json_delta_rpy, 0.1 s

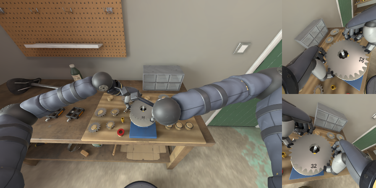R 422 -54 158, 12 18 -98, 91 -41 4, 16, tips 17 25 106, 17 69 108, 6 43 74, -10 40 66, -21 39 60. L 481 46 158, -10 -18 -98, -78 63 -3, 15, tips 17 -26 106, 17 -68 107, 6 -43 74, -10 -40 66, -22 -39 60. Base. Camera 135 3 541, 75 3 -66, 3 -100 0

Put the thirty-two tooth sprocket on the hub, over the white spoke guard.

{"right": {"position": {"x": -0.2, "y": -0.2, "z": -1.4}}, "left": {"position": {"x": -0.3, "y": 0.0, "z": -1.4}}}
